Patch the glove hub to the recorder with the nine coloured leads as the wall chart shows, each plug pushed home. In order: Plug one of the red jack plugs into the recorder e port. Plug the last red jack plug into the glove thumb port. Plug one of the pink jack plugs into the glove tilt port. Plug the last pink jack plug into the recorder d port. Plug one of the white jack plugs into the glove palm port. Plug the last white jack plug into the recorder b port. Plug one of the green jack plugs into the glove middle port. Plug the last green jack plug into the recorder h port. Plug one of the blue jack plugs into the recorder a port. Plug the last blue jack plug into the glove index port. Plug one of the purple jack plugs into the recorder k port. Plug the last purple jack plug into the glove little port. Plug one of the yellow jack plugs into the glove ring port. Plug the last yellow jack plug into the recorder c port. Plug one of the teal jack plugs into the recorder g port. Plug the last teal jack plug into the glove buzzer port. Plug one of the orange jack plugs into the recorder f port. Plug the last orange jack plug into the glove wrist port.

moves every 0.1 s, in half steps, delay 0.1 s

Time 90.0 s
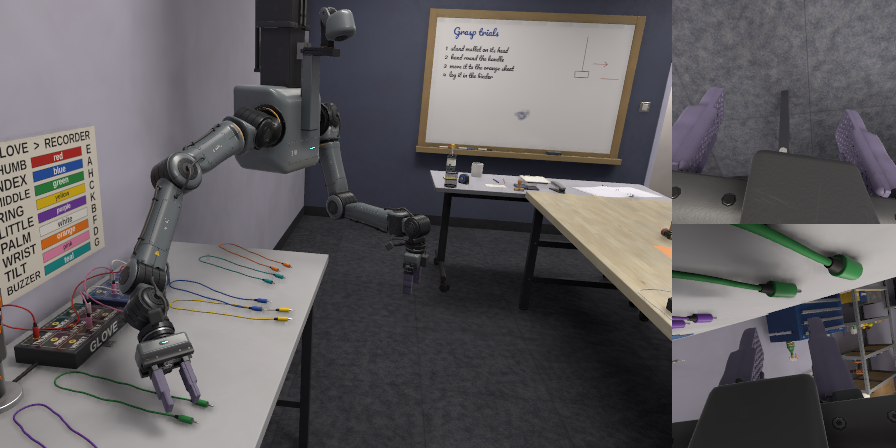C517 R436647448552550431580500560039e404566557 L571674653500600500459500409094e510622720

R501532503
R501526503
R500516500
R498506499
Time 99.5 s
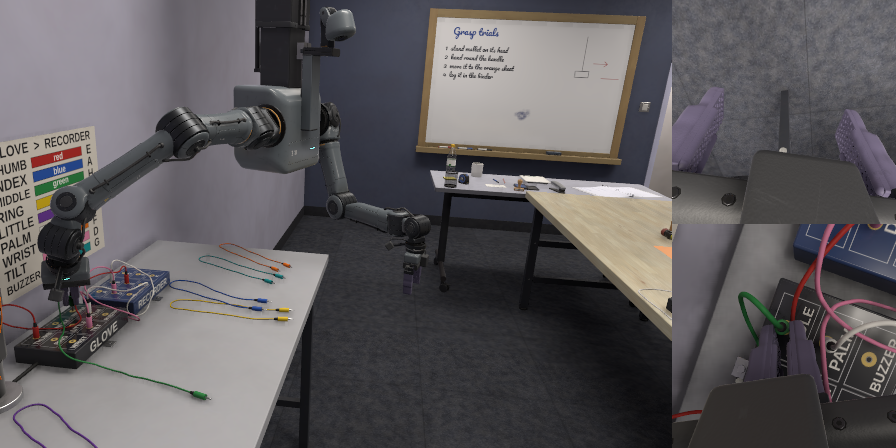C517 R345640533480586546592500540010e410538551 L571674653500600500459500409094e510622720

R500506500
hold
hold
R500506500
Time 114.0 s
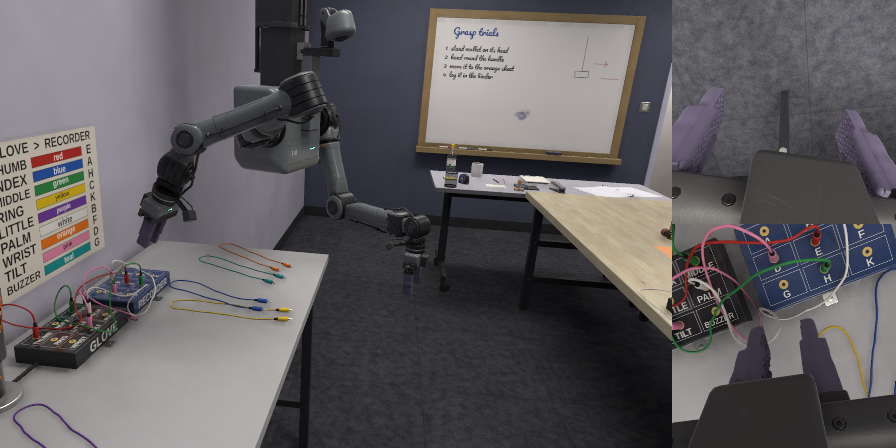C517 R384608555460591512529500596030e479514563 L571674653500600500459500409094e510622720

R522486427496494486500e473470499
R518494445497496489500e475476498
R514496458498498493500
R508498477499498497500
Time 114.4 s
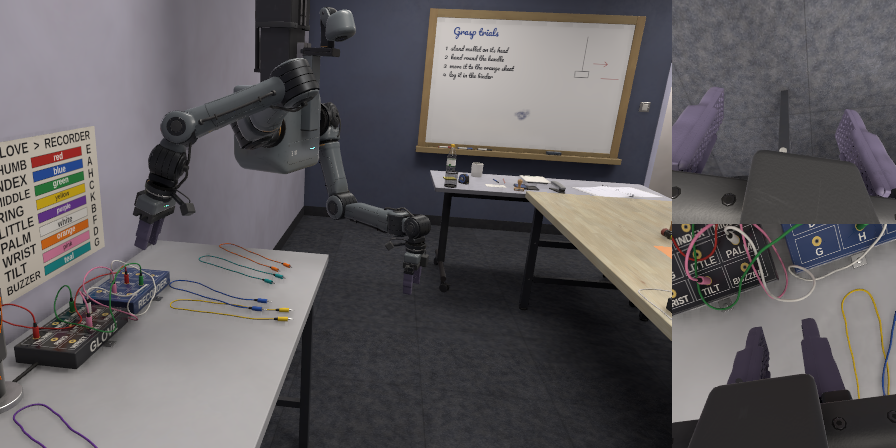C517 R389605540469595508525500597030e474508563 L571674653500600500459500409094e510622720

R503500492499498497503
hold
hold
hold
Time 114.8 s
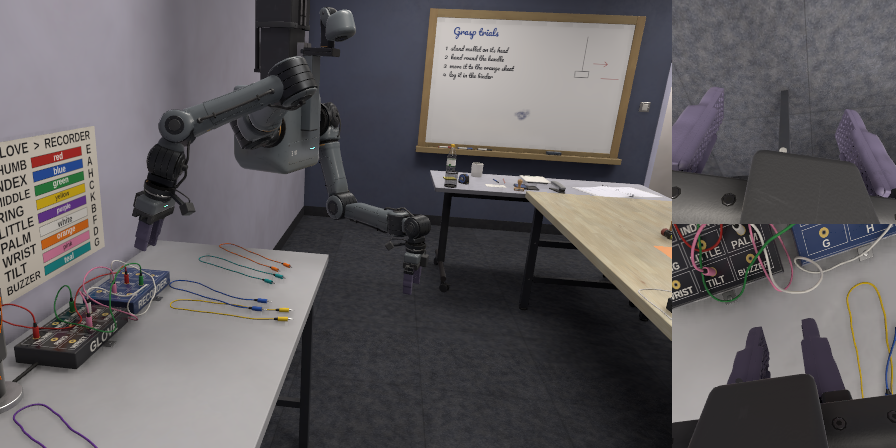C517 R389605538470595508524500597030e473507563 L571674653500600500459500409094e510622720

hold
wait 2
R500496500 L500496500
R500486500e502486501 L500486500e500486500
R500474500e500472500 L500474500e500470500
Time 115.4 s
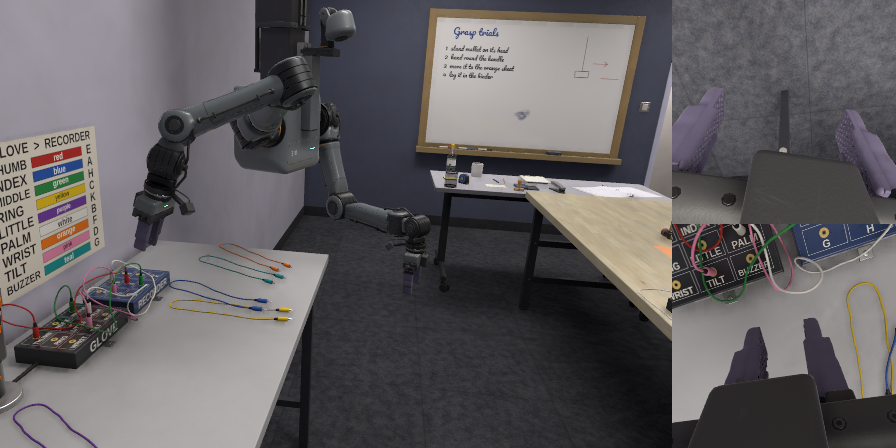C517 R389604538470595508524500597033e473507563 L571674653500600500459500409094e510622720

R500462500e502462501 L501462498e500460500
R500452500e503456503 L500452500e500460500
R500450500e503456503 L500450500e500460500
R500458500e502458501 L500458500e500460500
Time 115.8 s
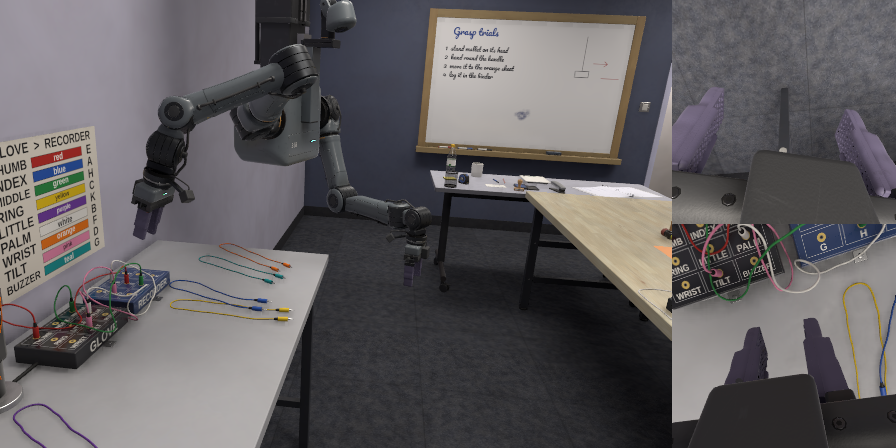C517 R389596538470595507524500597033e473499563 L571665653500600500459500409094e510614720

R500462500e500460500 L500462500e500460500
R500462500e500460500 L500462500e500460500
R500458500e502460501 L500458500e500460500
R500460500e502460501 L500460500e500460500
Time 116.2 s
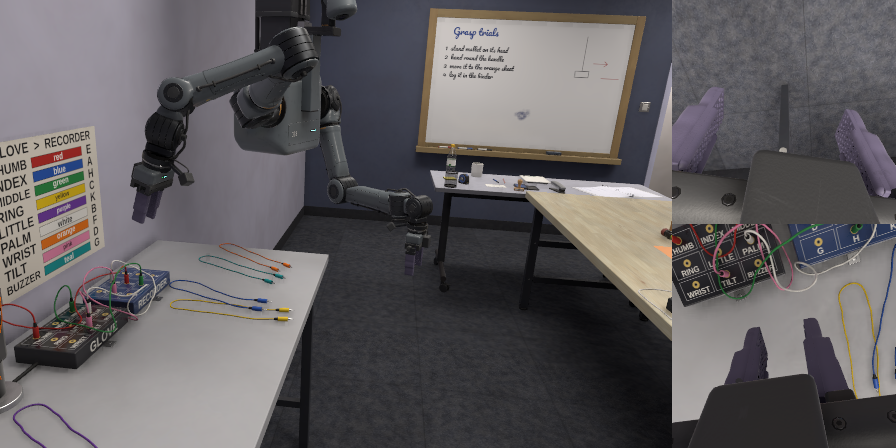C517 R389587538470595508524500597033e473490563 L571656653500600500459500409094e510605720

R500462500e500460500 L500460500e500460500
R500460500e500460500 L500460500e500460500
R500460500e500460500 L500462500e500460500
R500466500e501462498 L500468500e500460500
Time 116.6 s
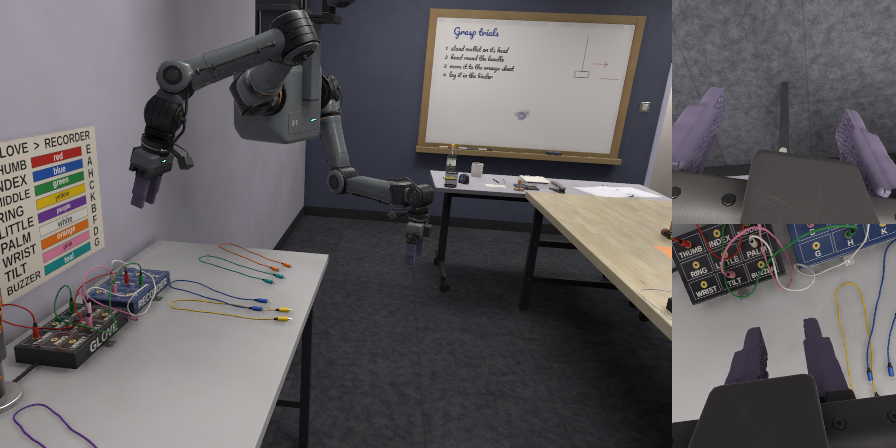C517 R389577538470595508524500597033e473481563 L571647653500600500459500409094e510596720

R500478500e499470496 L500478500e500464500
Re499486497 L500490500e500480500
hold
hold
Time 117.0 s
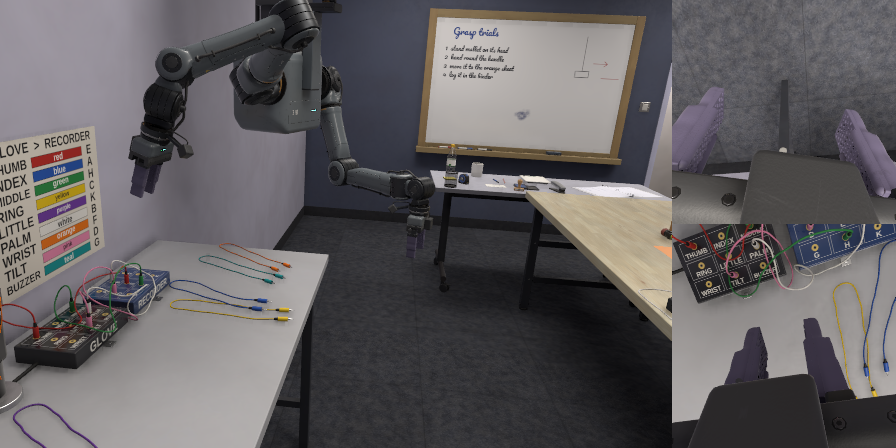C517 R389573538470595508524500597033e473475563 L571642653500600500459500409094e510589720

hold
R500498500
B501500500
B509503499
B523507499
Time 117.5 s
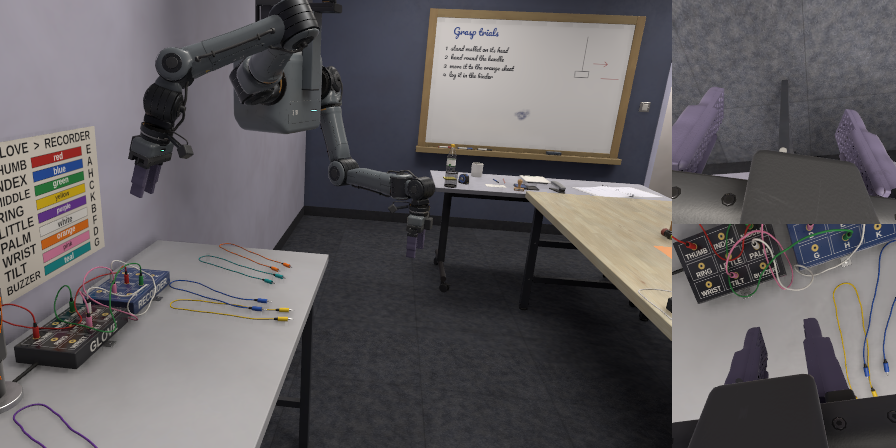C517 R389572538470595508524500597033e473475563 L571642653500600500459500409094e510590720

B537511498
B544513498
B541512498
B530508499
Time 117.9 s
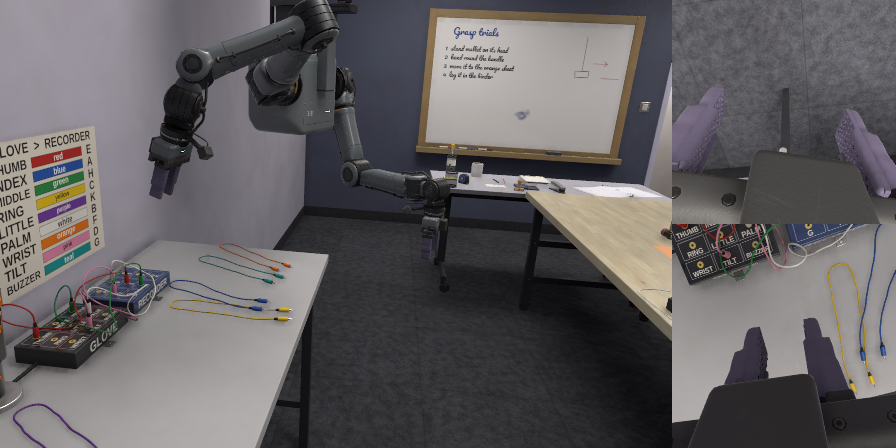C517 R403572537470595508525500597033e487475561 L586642650500600500459500409094e525590718

B515504499
hold
hold
hold
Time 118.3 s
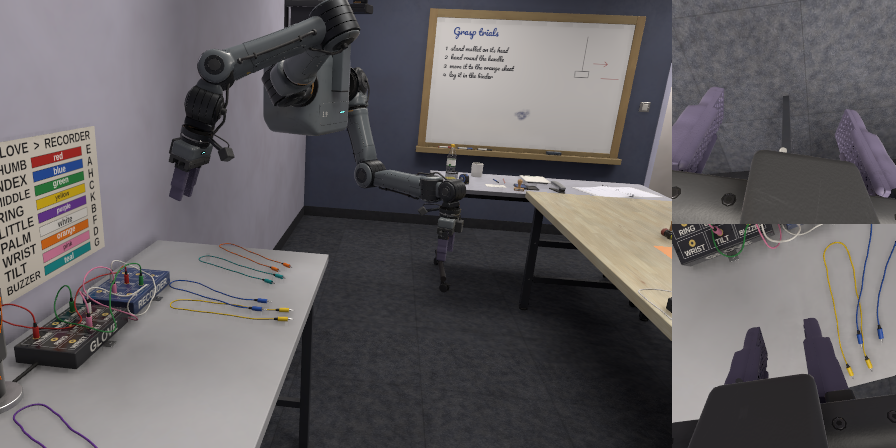C517 R412572536470595508525500597033e495475559 L594642649500600500459500409094e534590716

hold
hold
hold
R508510507498500493500
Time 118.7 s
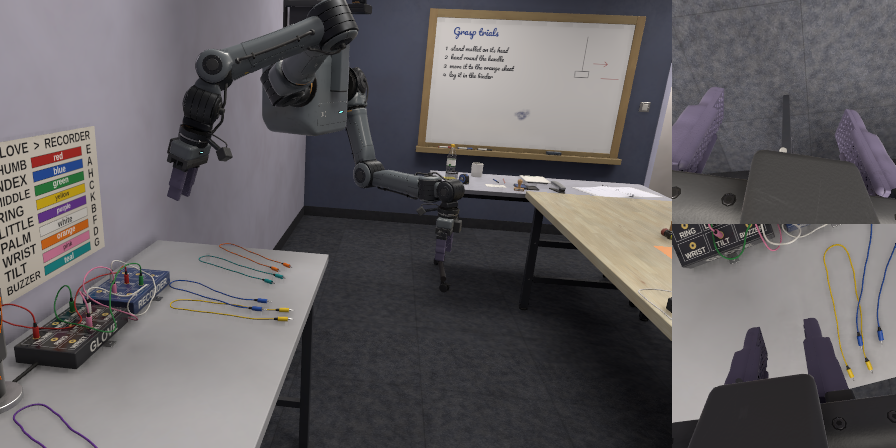C517 R411572536470595508525500597033e495475559 L593642649500600500459500409094e533590716

R518524516497498484500
R528542528494498475500
R540558539491498470500
R546568547492496468500
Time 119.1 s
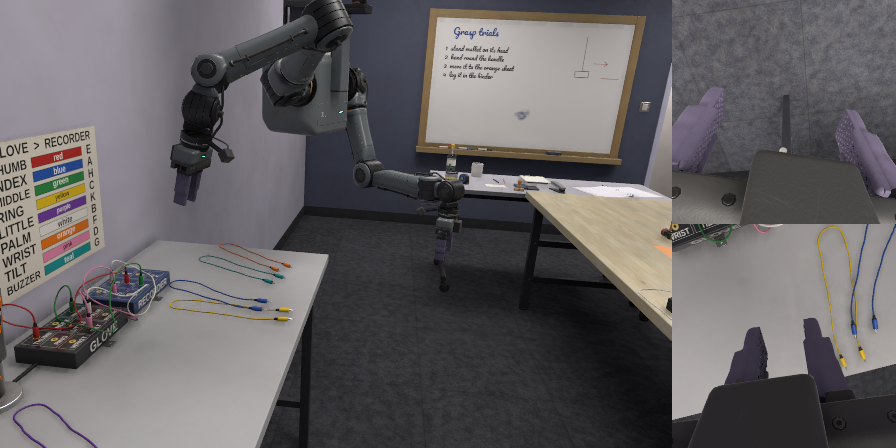C517 R415578539481598505524500597033e491473558 L593642649500600500459500409094e533590716

R549570548492496466500
R549570548492496466500
R547570547492498466500
R547570547492498466500
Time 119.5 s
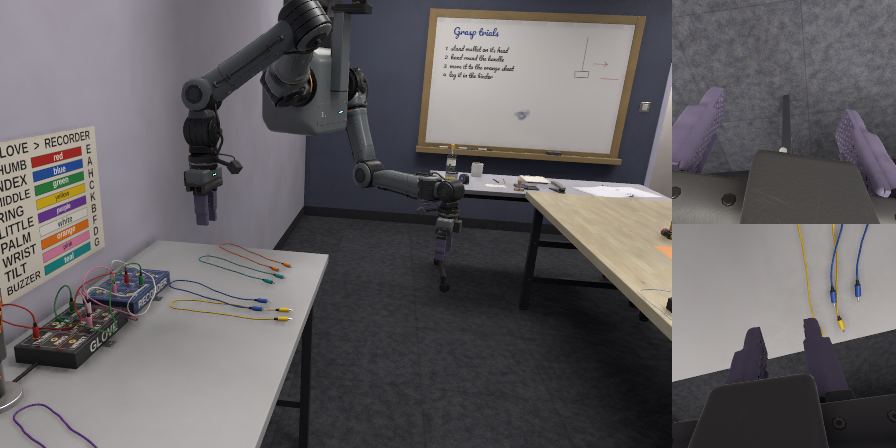C517 R425593550506600499521500598033e477475553 L593642649500600500459500409094e533590716

R546570547492496466500
R546570547492496466500
R544570544493498464500
R542570544495498465500
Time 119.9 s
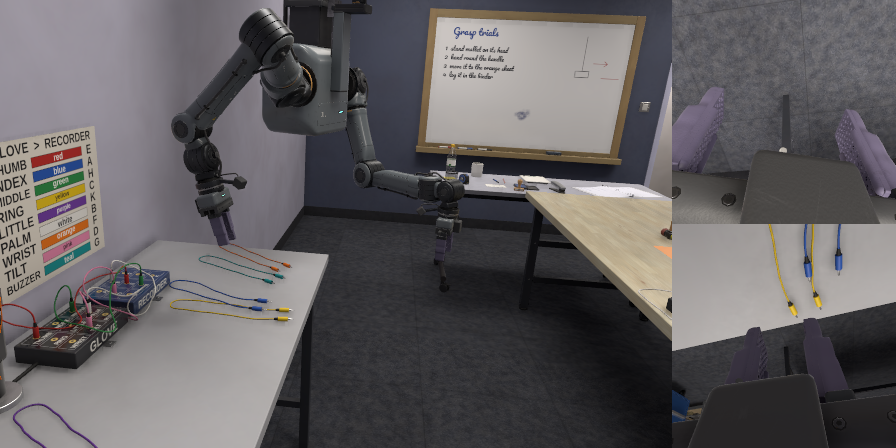C517 R436609560532595494519500598033e456486547 L593642649500600500459500409094e533590716

R542570544494496466500
R542572544494496466500
R541572541494496466500
R535574539494498466500
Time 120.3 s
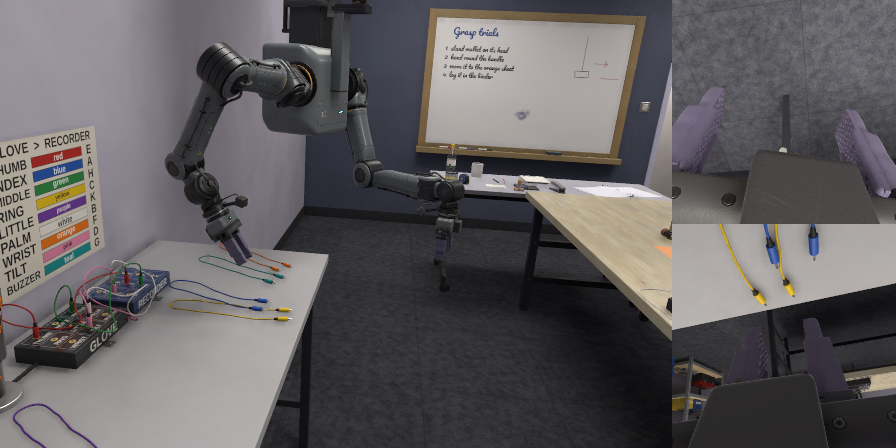C517 R446625570556582491517500599033e433505548 L593642649500600500459500409094e533590716

R533574534494498466500
R527566528494496466500
R518556521495498471500
R511540510497500482500
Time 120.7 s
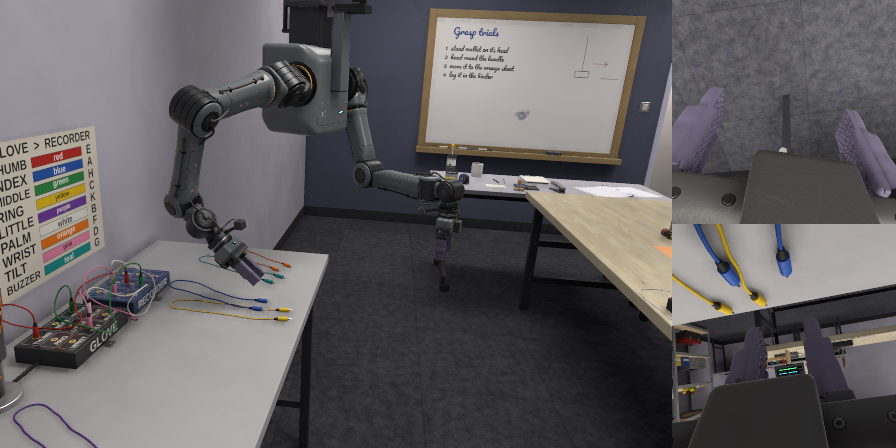C517 R453641577576564489514500599033e415529559 L593642649500600500459500409094e533590716

R505524504500500494500
R501510498501500498500
hold
hold
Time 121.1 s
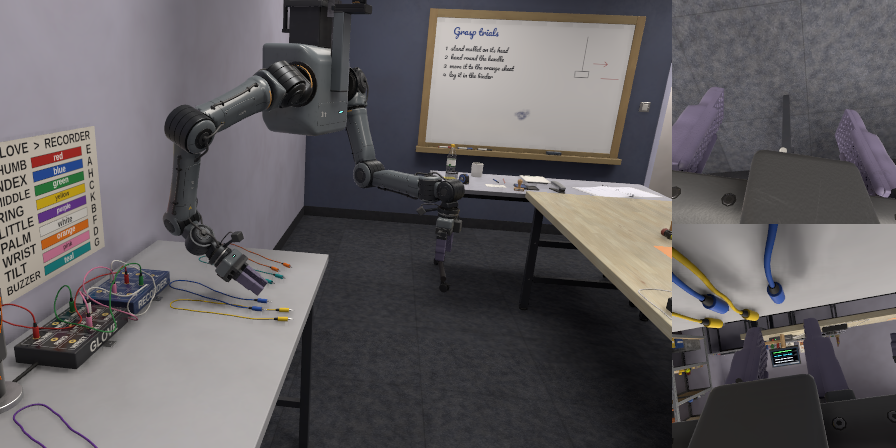C517 R454647578581557489514500599033e411538565 L594642649500600500459500409094e533590716

hold
hold
hold
R500508500500500500493
R500518500
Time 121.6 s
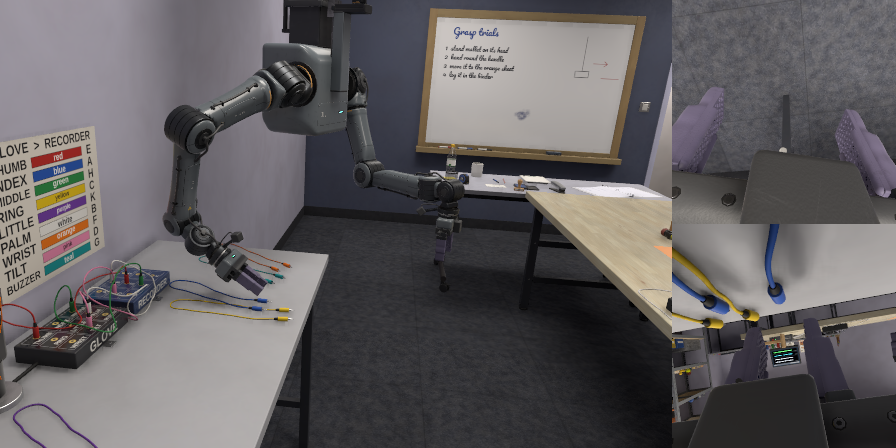C517 R454647578581557489514500599033e411538565 L593642649500600500459500409094e533590716

R500526500
R500530500
R500524500
R500514500
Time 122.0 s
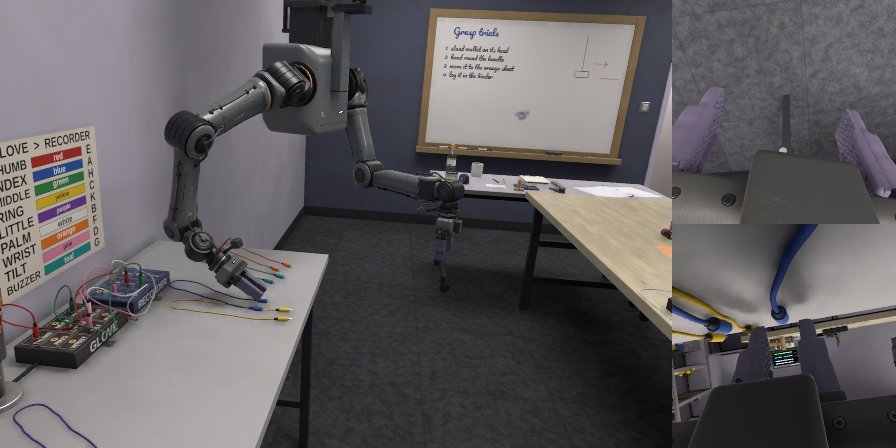C517 R454652578581557489514500599026e410542567 L593642649500600500459500409094e533590716

R500506500
hold
hold
R500500500500502500474
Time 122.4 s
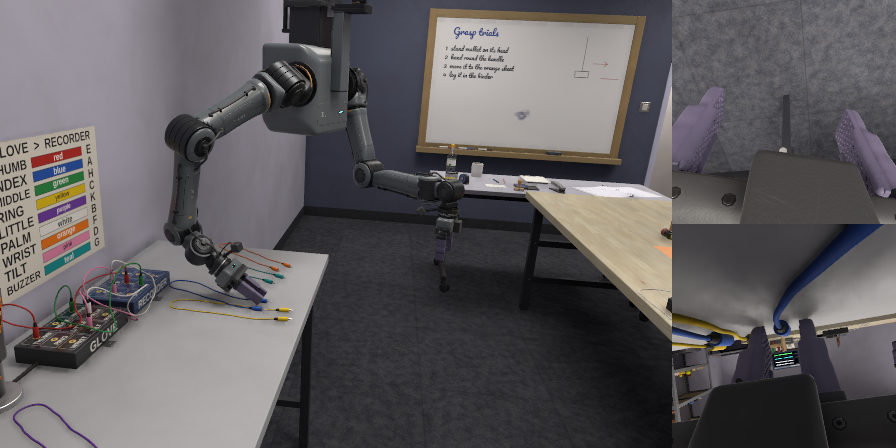C517 R454654579581557489514500599026e410543568 L593642649500600500459500409094e533590716

hold
hold
hold
hold
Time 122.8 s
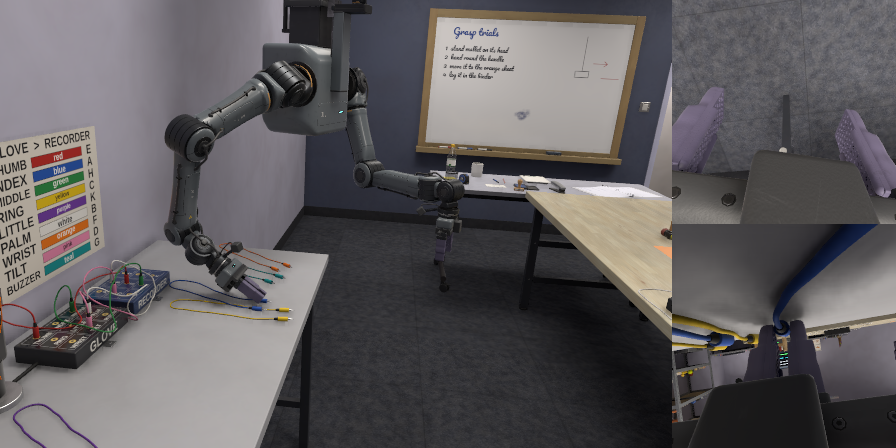C517 R454654578581557488515500599011e410544569 L593642649500600500459500409094e533590716

hold
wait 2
R498488499499502504500
R494472498499504508500
R479454493503510516500
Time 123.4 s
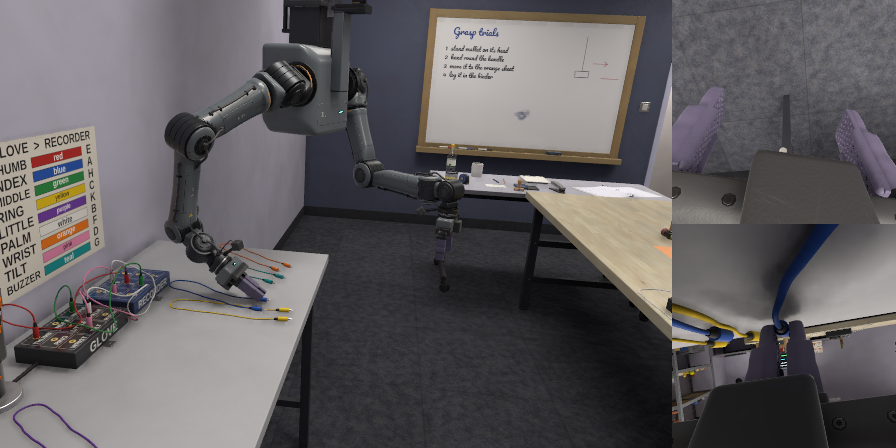C517 R454652579580559487516500599010e410542568 L593642649500600500459500409094e533590716

R463440490507516523500
R448436487507520530500
R437440485507520530500
R430446487509520528500
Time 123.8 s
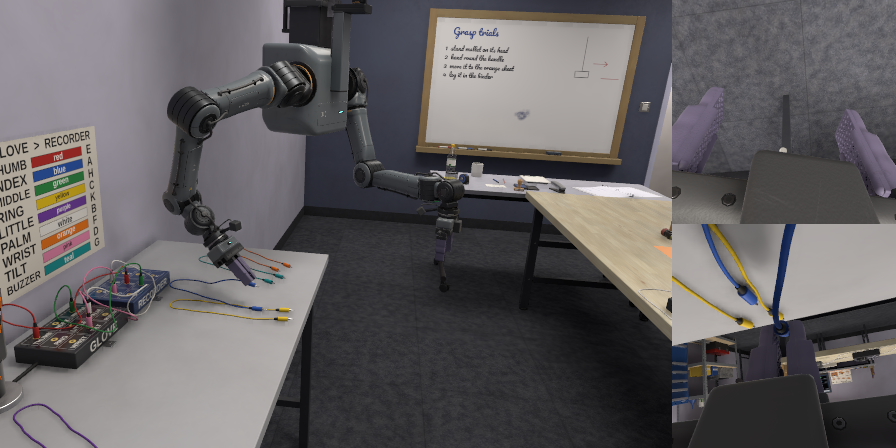C517 R447641576567572482526500596010e415527558 L593642649500600500459500409094e533590716

R425450485511520529500
R421456484513520530500
R418460485513520530500
R416462487514520528500
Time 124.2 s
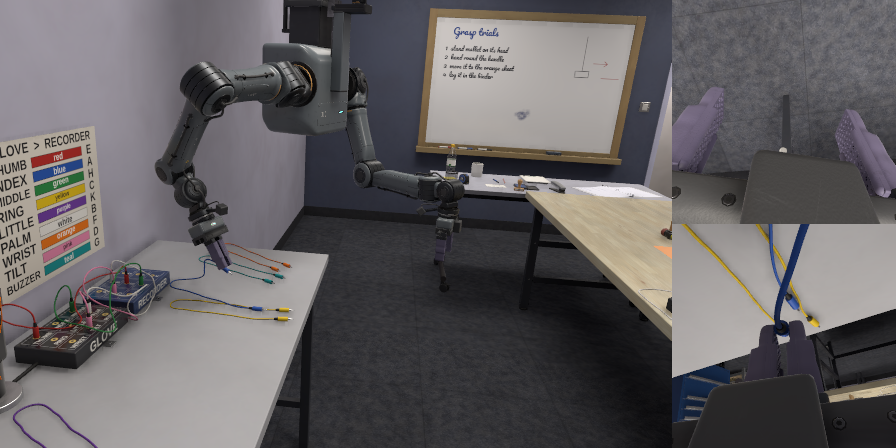C517 R428629573543588480543499590010e425513551 L593642649500600500459500409094e533590716

R414464486514522528500
R412468485516522528500
R410472485518520527500
R410476487519520525500
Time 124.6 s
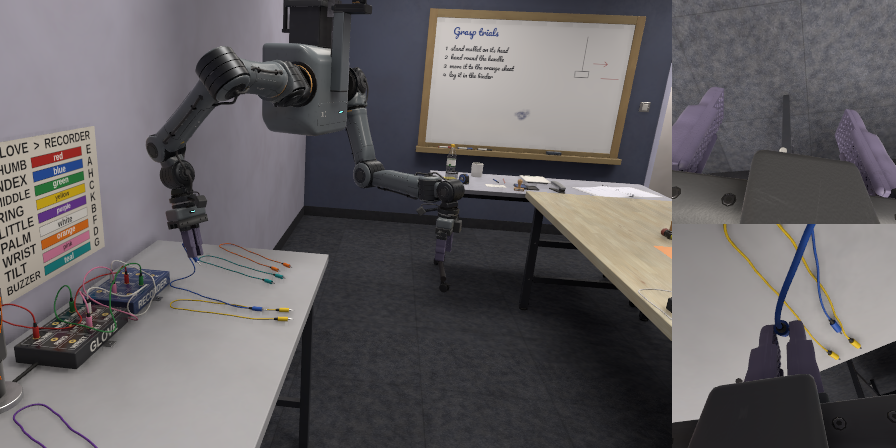C517 R408621570520597486557500582010e435504547 L593642649500600500459500409094e533590716

R410478487521520526500
R407482488521520526500
R407486488522520524500
R407490488524520523500
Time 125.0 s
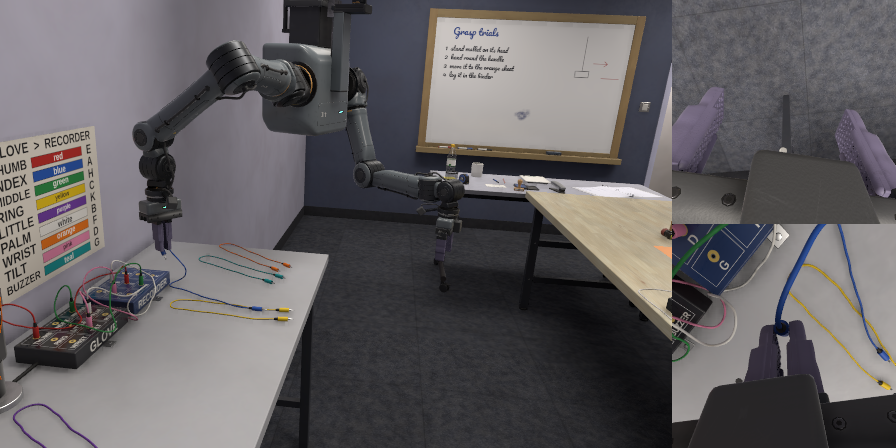C517 R388617567501600500569500572010e441501546 L594642649500600500459500409094e533590716

R407496488524520523500
R409504489524520523500
R413512490525520521500
R417526491525520519500
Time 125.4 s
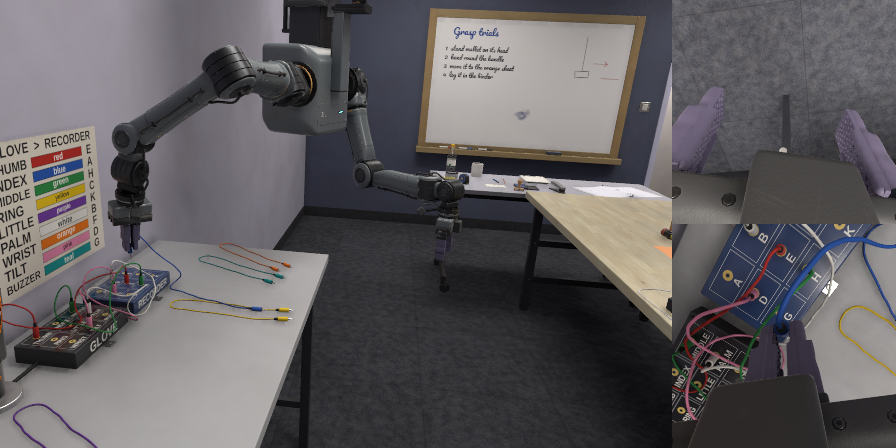C517 R367617564486597520580500560010e439503547 L593642649500600500459500409094e533590716

R420538492527520520500
R434554495528520518500
R451564496527520515500
R468564500522516511500
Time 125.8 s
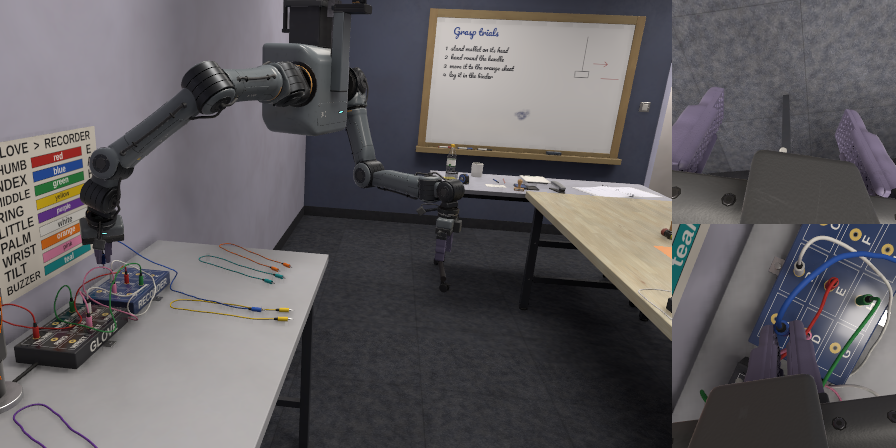C517 R353624563478589540588500548010e426512551 L593642649500600500459500409094e533590716

R485558501516510509500
R497546501509504505500
R504530501
R504516501
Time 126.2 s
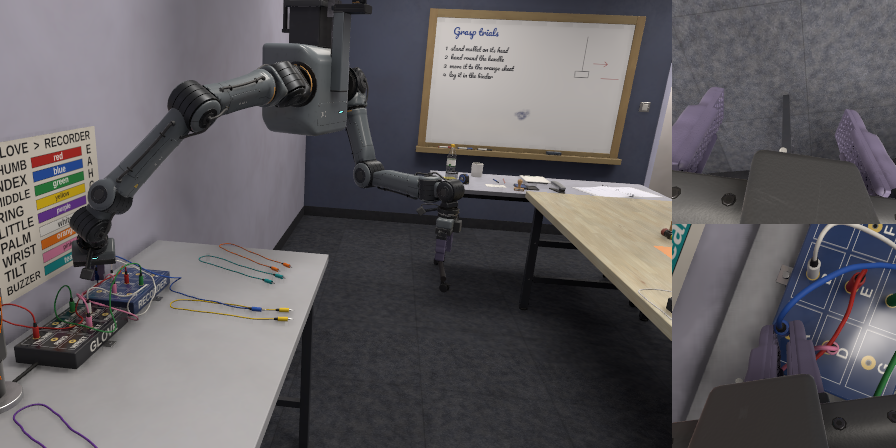C517 R348637563477582553592501540010e416523557 L593642649500600500459500409094e533590716

R502506501
hold
hold
hold
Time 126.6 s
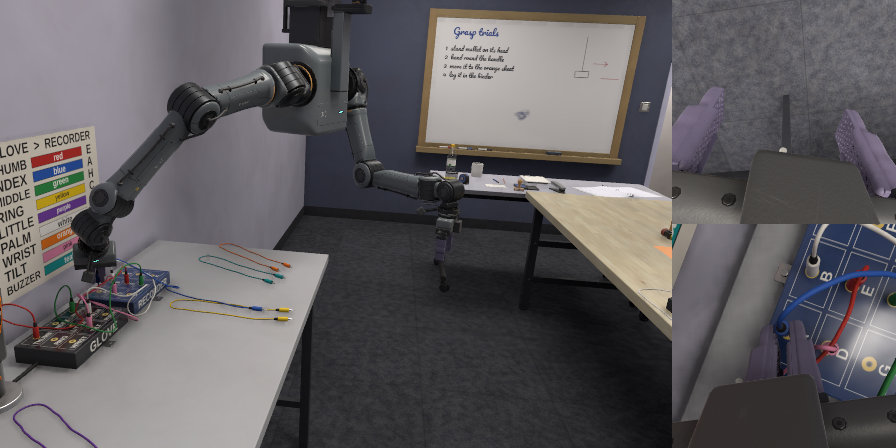C517 R348638563476582552591501540010e416525558 L593642649500600500459500409094e533590716

hold
hold
hold
R500506500
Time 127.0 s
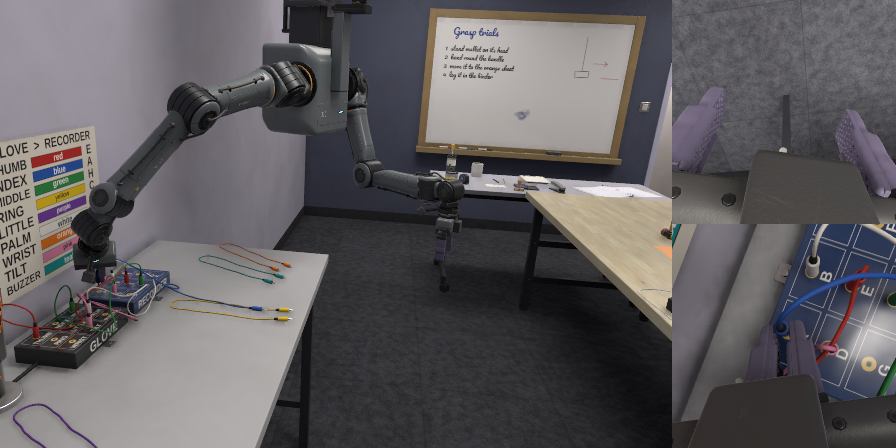C517 R348638563476582552591500540010e416525558 L593642649500600500459500409094e533590716

R501510498
R502512501
R502512501
R502512501
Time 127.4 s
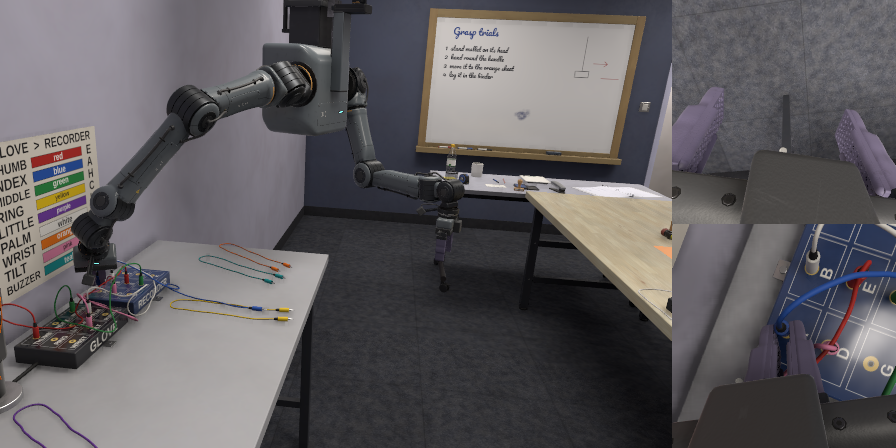C517 R348640563477582552591500540010e415526558 L593642649500600500459500409094e533590716

R500510500
R500512500
R500514500
R503516499499500497500
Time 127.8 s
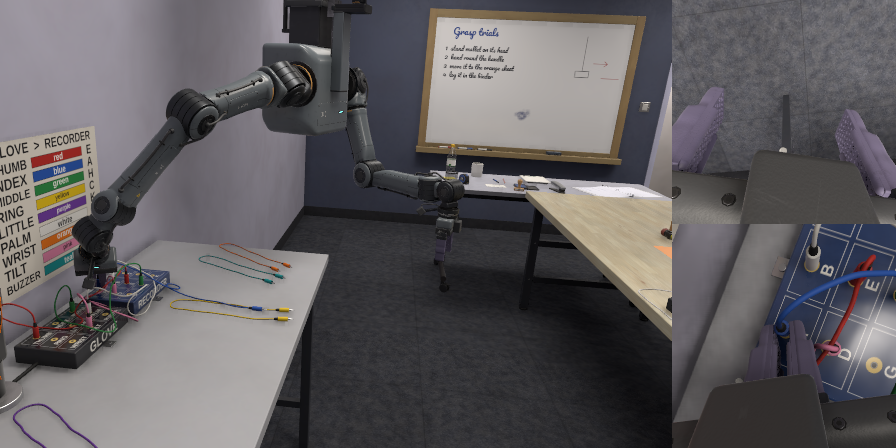C517 R348642563477582553592500540010e414528559 L593642649500600500459500409094e533590716

R506518500
R508516501497498497500
R510520501
hold
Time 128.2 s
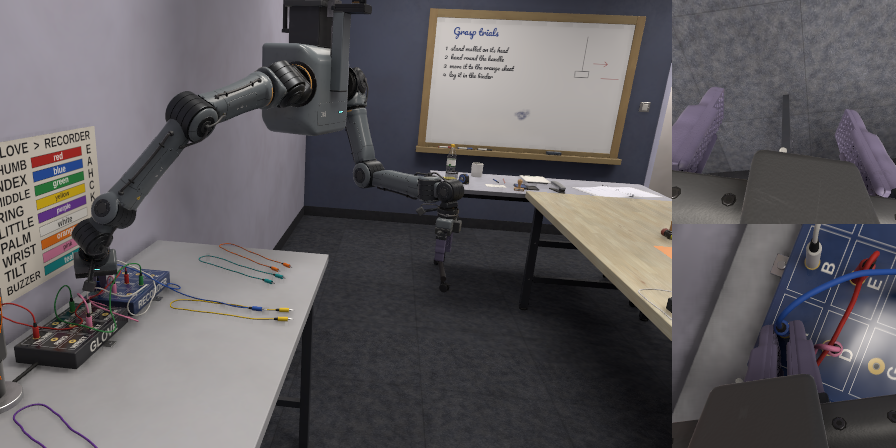C517 R348643563477582553591500541010e414530560 L593642649500600500459500409094e533590716

hold
hold
hold
R506506500499500497500
R504504499499500497513
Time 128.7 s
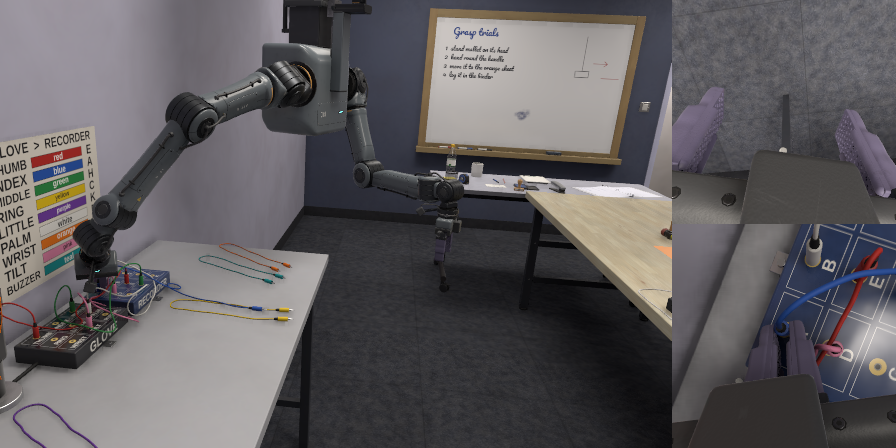C517 R348644563476582552591500541010e414530560 L593642649500600500459500409094e533590716

R503502499
hold
R502502501500500500500
R502500501
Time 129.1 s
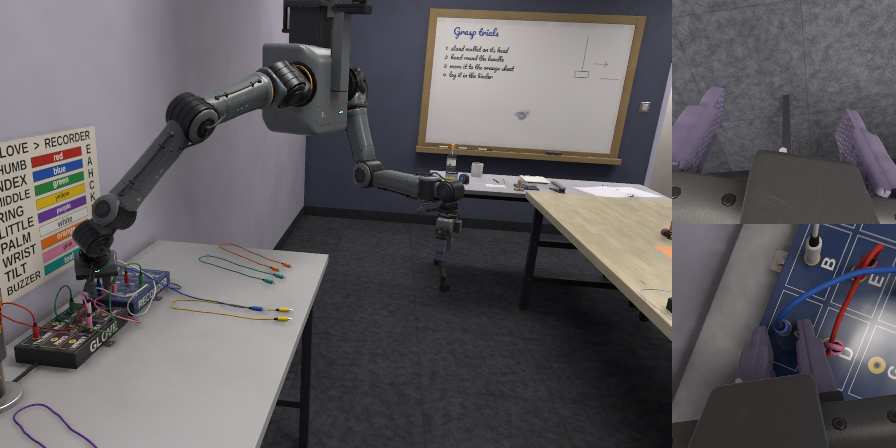C517 R348645562477582552591500541023e414530560 L593642649500600500459500409094e533590716

R502492501
R501482498
R502468494
R505456491500502500500
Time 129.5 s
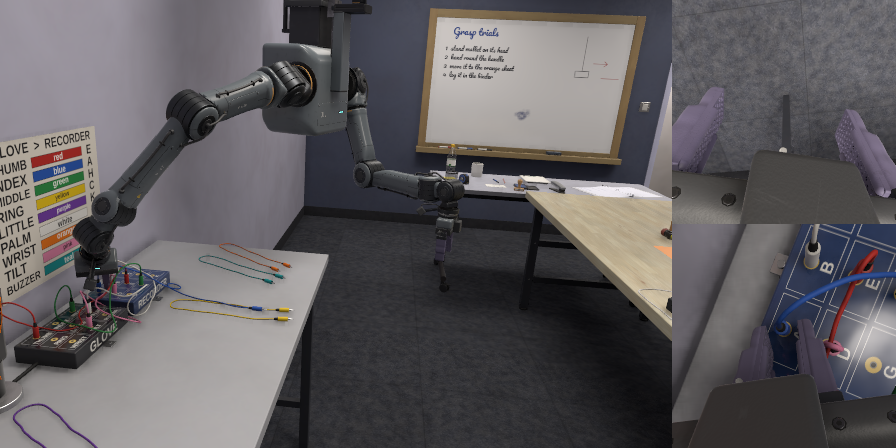C517 R349642562477582552591500541023e414528559 L593642649500600500459500409094e533590716

R511452491496510499500
R515452492491520497500
R518452496487526496500
R523454495485532495500
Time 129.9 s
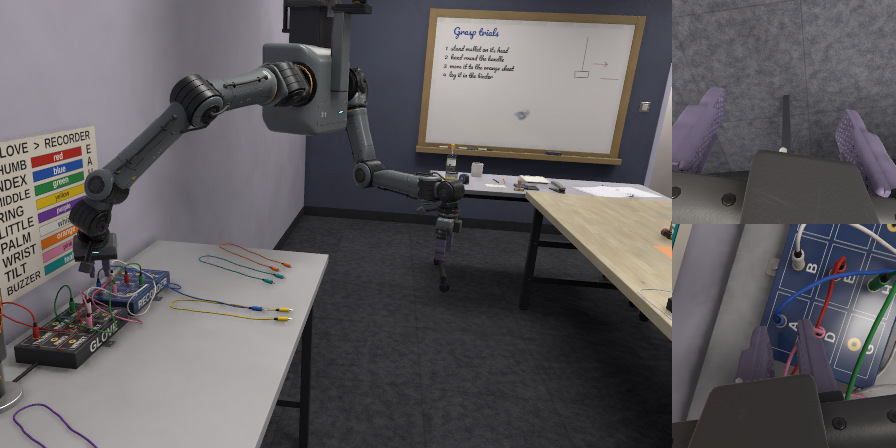C517 R351631561482585550595501532023e418520555 L593642649500600500459500409094e533590716

R529458495483534494500
R534458494482534496500
R539462496484534497500
R543466497484534497503
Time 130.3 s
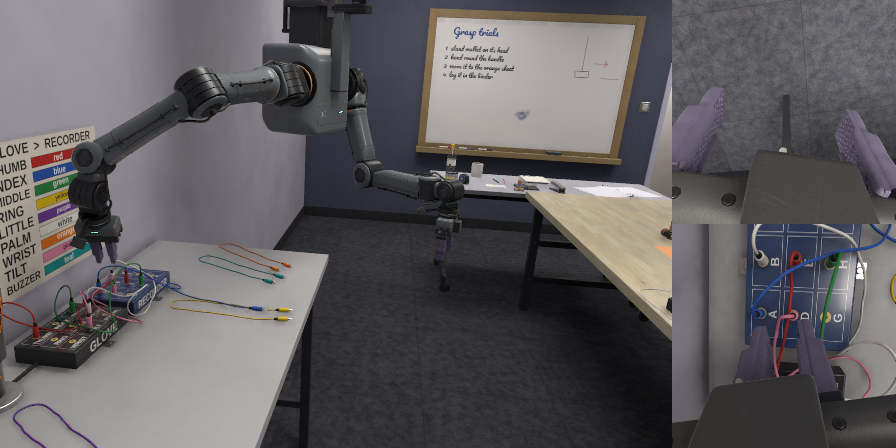C517 R357623560494590542599501511023e421515553 L593642649500600500459500409094e533590716

R545472498484534499500
R547478499483534501500
R549484499482534503500
R551488500482534503500
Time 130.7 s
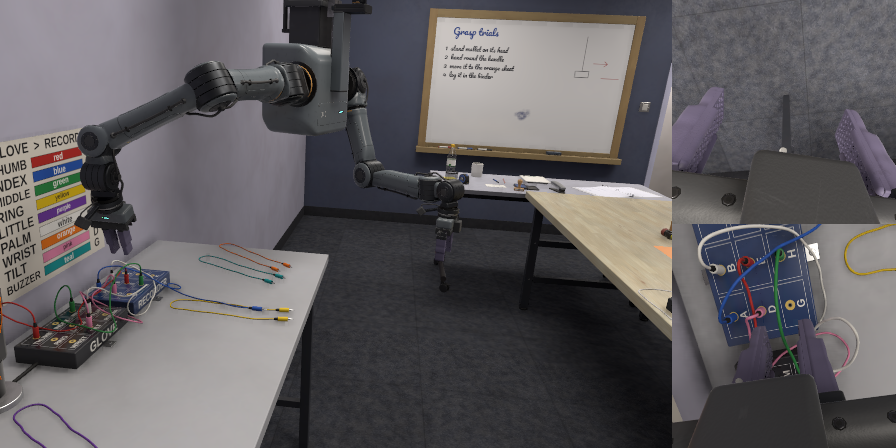C517 R368616559505596529598501482026e428511550 L593642649500600500459500409094e533590717

R552492503484532503500
R552498503485532506500
R552502503485532506500
R551504504485532506500
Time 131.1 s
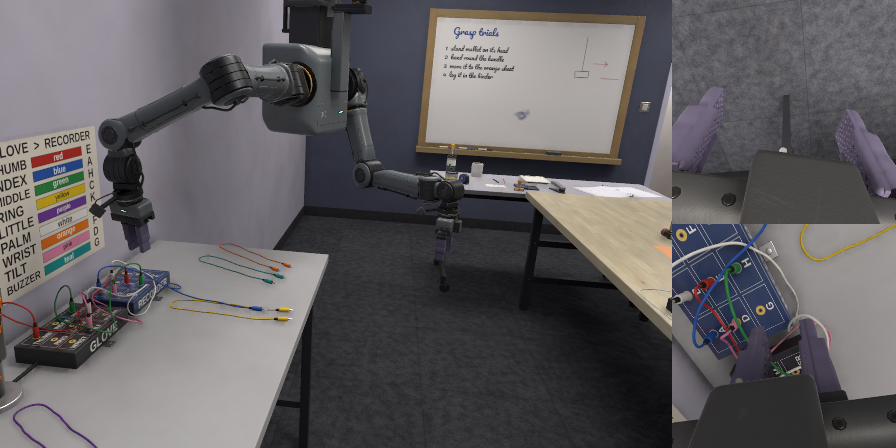C517 R380615559507599515591500458026e437507547 L593642649500600500459500409094e533590717

R549508506485532508500
R547510505486534510500
R547512505488534511500
R549516506488532511500
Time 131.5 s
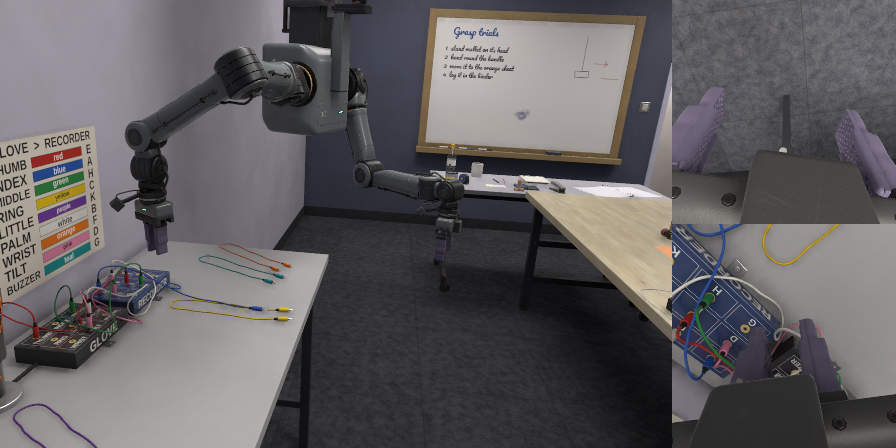C517 R390616561502600503577500436026e446503545 L593642649500600500459500409094e533590717

R546518507489532513500
R544518506489532513500
R544518506489532513500
R542520508491532514500
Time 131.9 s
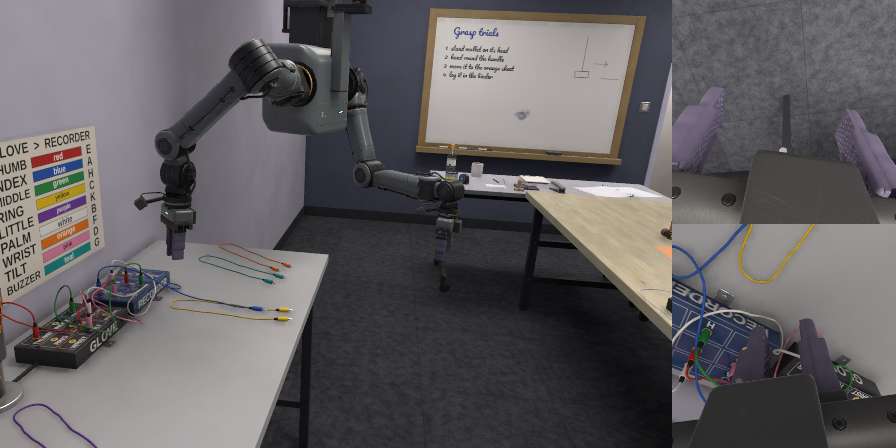C517 R400620562494600495561500421026e454499544 L593642649500600500459500409094e533590717

R541524509493532515500
R541524509493534515500
R540526511495534515500
R539526511494532517500
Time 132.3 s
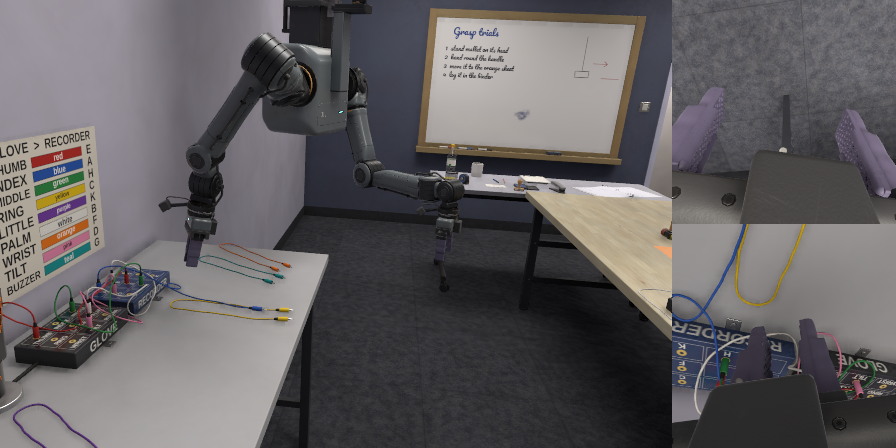C517 R410625564480598492536500407026e461496545 L593642649500600500459500409094e533590716

R539526511496532518500
R537528510497534516500e504506499
R535530509499534516500
R532530511498532518500e463520496
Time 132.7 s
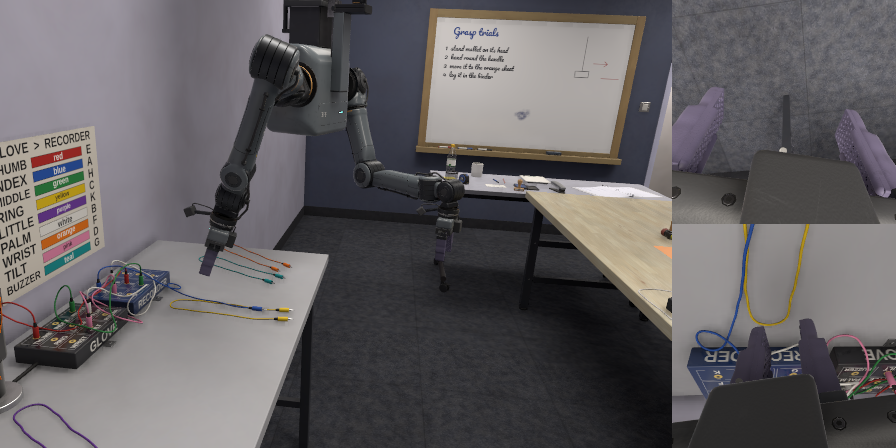C517 R417631566468595495515500401026e464497545 L594642649500600500459500409094e533590717

R525524508499526516500e401518501
R517518506501520511500e375524509
R512518508501516509500e394538513
R516520509501516511500e415554516
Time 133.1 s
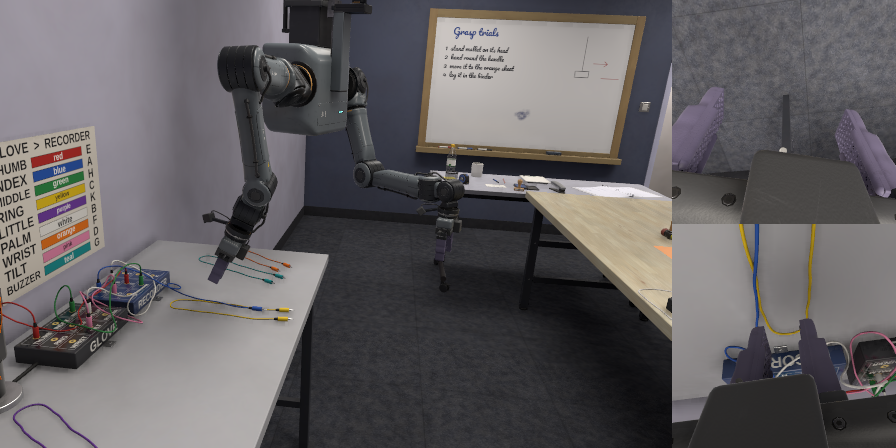C517 R424637568457590503493500400026e447501545 L593642649500600500459500409094e533590716

R522528511502524513500e417580523
R524534510503530516500e429602531
R517536512503530516500
R513532511504526514500
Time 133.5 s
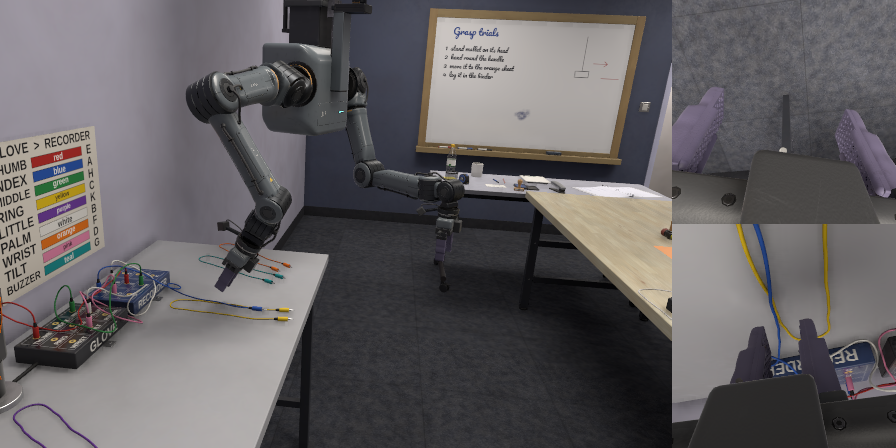C517 R429643570450586514474500404026e429517550 L593642649500600500459500409094e533589716

R506522506503518509500
R503514503503508505500e503526505
R500506500e504506499
hold
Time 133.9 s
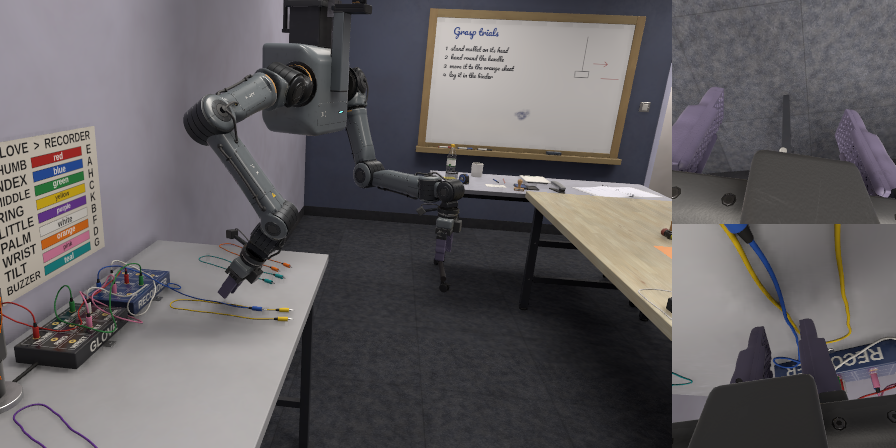C517 R430648572447582521463500407026e426530553 L593642649500600500459500409094e533590716

hold
hold
R496508501
R493518502
